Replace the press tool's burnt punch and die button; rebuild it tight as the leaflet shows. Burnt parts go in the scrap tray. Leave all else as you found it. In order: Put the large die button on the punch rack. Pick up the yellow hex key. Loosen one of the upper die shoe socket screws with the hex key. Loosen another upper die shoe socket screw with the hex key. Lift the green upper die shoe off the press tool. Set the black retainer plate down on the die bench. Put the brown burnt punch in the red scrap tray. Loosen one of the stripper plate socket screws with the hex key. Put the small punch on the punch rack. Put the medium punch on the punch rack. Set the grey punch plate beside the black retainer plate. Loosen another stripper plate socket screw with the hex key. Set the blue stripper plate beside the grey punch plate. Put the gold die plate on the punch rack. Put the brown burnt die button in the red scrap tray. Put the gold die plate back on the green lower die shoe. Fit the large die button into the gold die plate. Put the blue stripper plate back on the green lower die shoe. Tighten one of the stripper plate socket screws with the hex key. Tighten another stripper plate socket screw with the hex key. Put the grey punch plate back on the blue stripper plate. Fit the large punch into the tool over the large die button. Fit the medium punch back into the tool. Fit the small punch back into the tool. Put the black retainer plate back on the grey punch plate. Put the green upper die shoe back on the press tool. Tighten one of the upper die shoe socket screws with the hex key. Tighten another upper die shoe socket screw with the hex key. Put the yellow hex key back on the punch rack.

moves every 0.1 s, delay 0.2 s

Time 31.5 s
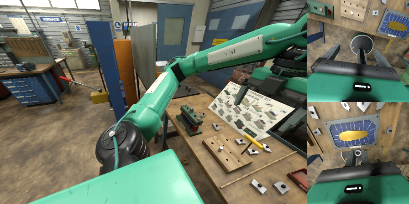C535 R638597222500600500536500407020e621549127 L580554309500600500537500407110e529540369 E569534

B506570504
B505568505
B505565505
B505562504
B505558503
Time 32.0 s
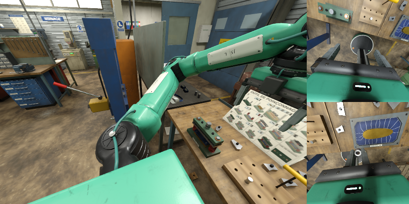C535 R638597222500600500536500407020e621549127 L580554309500600500537500407110e529540369 E569534

B504554503
B504550503
B504545503
B503541503
B503536502
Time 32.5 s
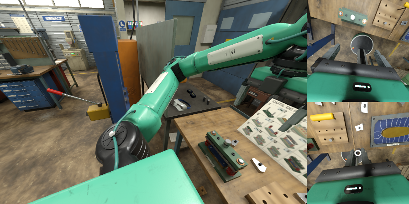C535 R638597222500600500536500407020e621549128 L580554309500600500537500407110e529540370 E569534

B502530502
B502524502
B501519501
B501513501
B501507500
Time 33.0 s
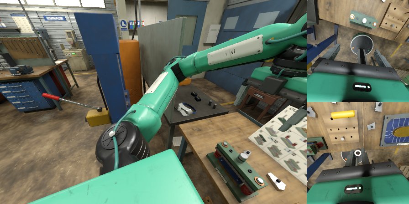C535 R638597222500600500536500407020e620549130 L580554309500600500537500407110e528540371 E569534

hold
hold
hold
hold
hold
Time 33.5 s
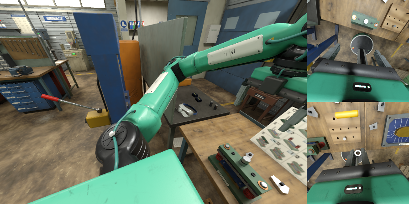C535 R638597222500600500536500407020e620549131 L580554309500600500537500407110e528540373 E569534

hold
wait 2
E494501
E475504
E445510
E411516
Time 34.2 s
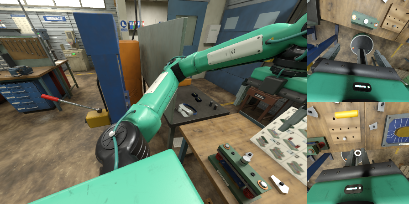C535 R638597223500600500536500407020e620549132 L580554309500600500537500407110e527540373 E569534

E382521
E362524
E353525
E357524
E373522
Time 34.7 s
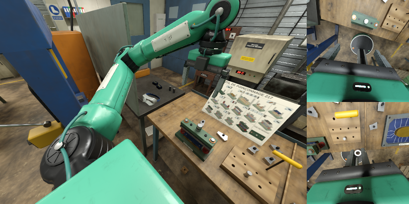C539 R625595284500600500574500432020e650547195 L535552336500600500575500433110e460538369 E542539

E400517
E435511
hold
hold
hold
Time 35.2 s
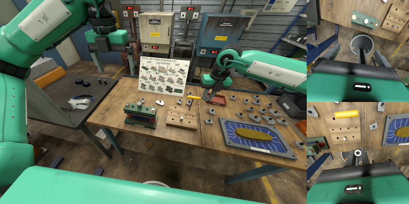C546 R567593347500600500599500489020e641545290 L464549335500600500600500491110e384535317 E506545

hold
hold
hold
R488505507 L489508507e489499491
R477512515 L478519515500499500500e480497482
R470522519 L471532520e474498476
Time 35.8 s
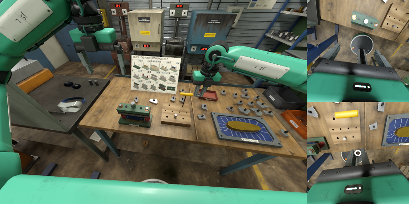C546 R562593350500600500600500494020e638545297 L459549333500600500600500495110e380535312 E503546

R469530520 L470540520500499500500e476498476
R470536520 L471543520500498500500e479504480
R470536520 L473543519e482513485
R471537520 L474544519
R471537520 L473544520501499500500
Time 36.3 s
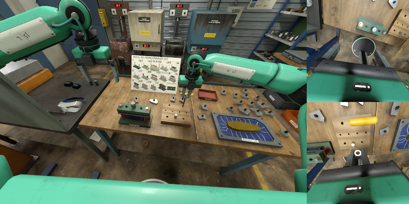C546 R548606360500600499600500494020e625549309 L446567343500600499600500498110e368535300 E503546

R470536520 L473544520
R471536519 L473544519501498500500
R472538518 L473544519
R476539516 L473543520500499500500
R484536511 L473543520500499500500
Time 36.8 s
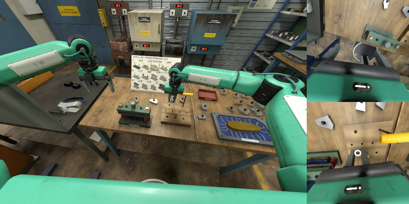C546 R532626371500600500600500494020e608559319 L431591354500600500600500500110e361546295 E503546

R493531506 L474543519
R499522501 L475544519501498500500
R501514499 L476543518
R501509499 L481539514
R500507499 L489532509
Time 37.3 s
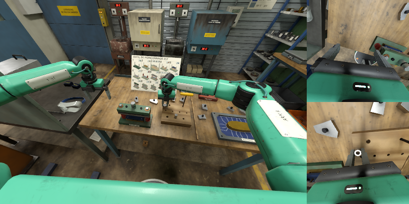C546 R524643377500600500600500494020e598569323 L416615365500600499600500502110e359556292 E503546

L496519504
L500507501
hold
hold
hold
